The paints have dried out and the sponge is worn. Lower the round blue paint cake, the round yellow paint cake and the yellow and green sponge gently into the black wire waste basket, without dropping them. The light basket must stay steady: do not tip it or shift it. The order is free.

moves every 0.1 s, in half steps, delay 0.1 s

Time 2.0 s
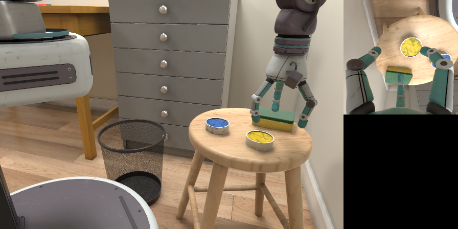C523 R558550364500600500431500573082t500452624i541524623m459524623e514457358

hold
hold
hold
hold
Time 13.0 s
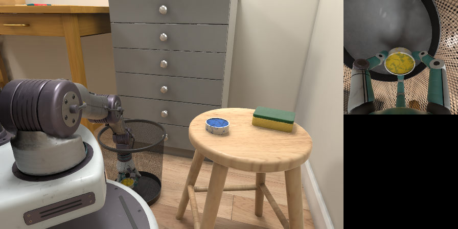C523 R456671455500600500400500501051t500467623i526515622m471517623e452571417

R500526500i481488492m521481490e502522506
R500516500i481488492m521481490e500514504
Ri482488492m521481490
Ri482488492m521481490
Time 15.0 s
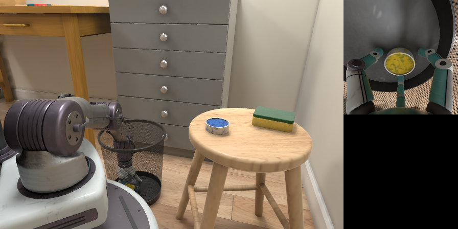C523 R456675455500600500400500501074t500456623i538522623m462522623e453573419

R500436500
R498416500
R498400498
R498392498
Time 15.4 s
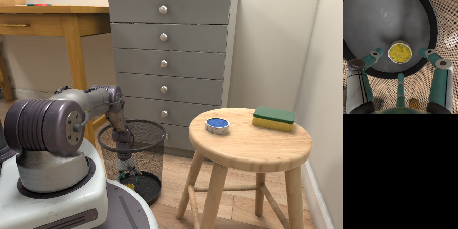C523 R456661455500600500400500501074t500456623i538522623m462522623e453554422

R500388498
R500390498
R500390500
R500388500
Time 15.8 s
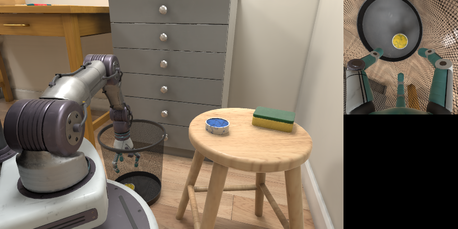C523 R456639455500600500400500501074t500456623i538522623m462522623e453532420

R500388500
R500388500
R502388498500502500500
R504388496500504500500
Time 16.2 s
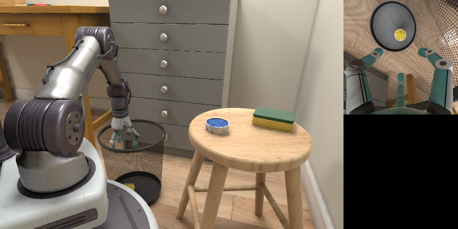C523 R456615455500600500400500501074t500456623i538522623m462522623e452514414

R508390495498506500500
R510390495498508500500
R513390491498508500500
R515392485498508500500
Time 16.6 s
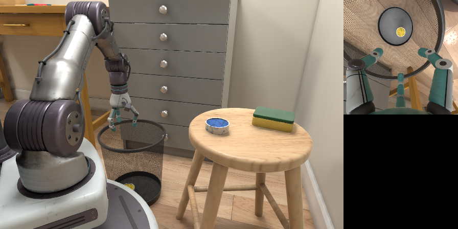C523 R457592453500600500400500506074t500456623i538522623m462522623e452501405

R522396478500506500500
R528398472500506500500
R537400465498508500500
R545406459498508500500
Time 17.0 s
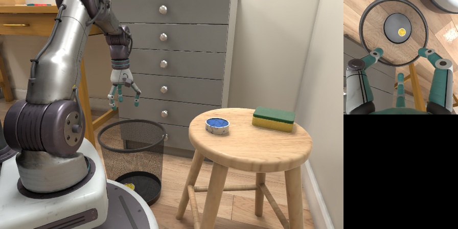C523 R462570449500600501401500511074t500456623i538522623m462522623e454492394

R554418452498508500500
R559430444500508500500
R567444435500506500500
R574456430498506500500
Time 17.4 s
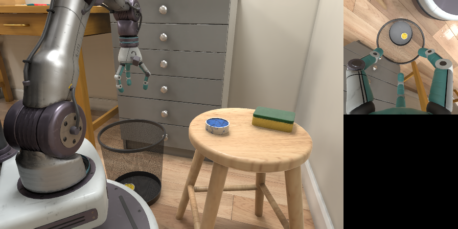C523 R473554438500600501401500517074t500456623i538522623m462522623e457485382

R576472426498508502500
R578484424500508500500
R580494422500508500500
R580500422500508502500
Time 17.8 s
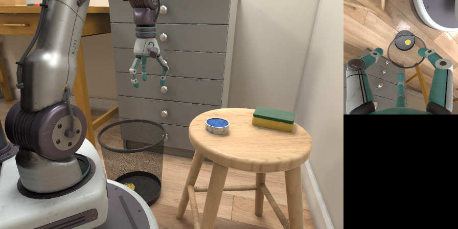C523 R489548423501600501402500522074t500456623i538522623m462522623e461481372

R580504422498508502500
R582504422500506500500
R583504420500506500500
R580504422500508500500
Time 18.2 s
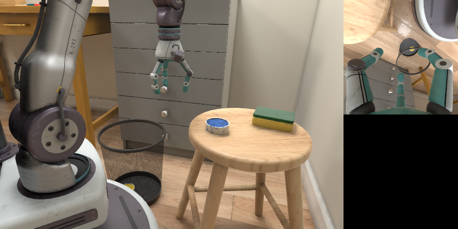C523 R506549406500600500404500527074t500456623i538522623m462522623e466481367

R580504424500508500500
R578504426500506500500
R572504433500506500500
R561504443500506500500
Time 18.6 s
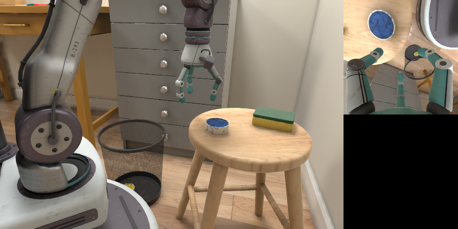C523 R522549391499600500405500532074t500456623i538522623m462522623e474483363

R548502458
R535502469500502498500
R520502481
hold
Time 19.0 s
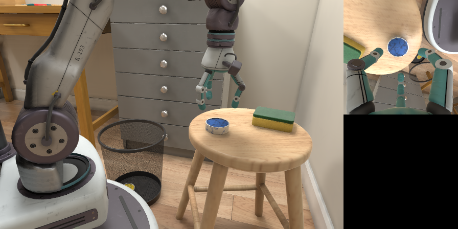C523 R530550383499600500406500534074t500456623i538522623m462522623e478484362

hold
hold
R500520500t500496500i504502500m496502500
R500542500
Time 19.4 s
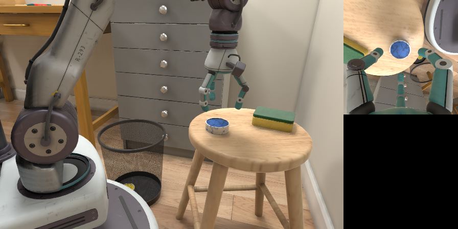C523 R531551382500600500406500534076t500455623i538522623m461522623e478485362

R500556500
R498558500
R498548500
R498532500
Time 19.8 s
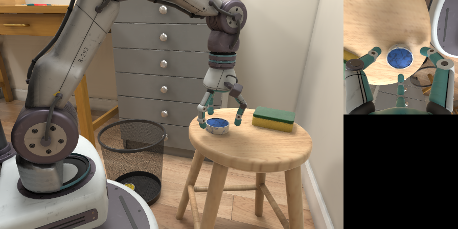C523 R531563383500600500406500534082t500452623i541524623m458524623e481486363

R500516500
hold
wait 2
Rt500513500i489494500m510494500
hold
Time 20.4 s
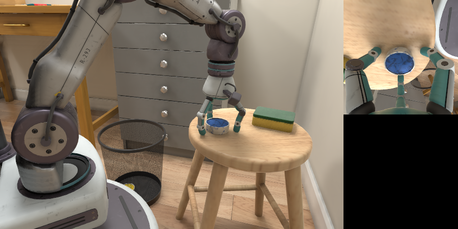C523 R531565383500600500406500534082t500452623i541524623m458524623e481486363

Rt500512500i489494500m510494500
Rt500503500m507496500
Rt500508498i490494498m510494498
Rt500518495i478488493m522487493
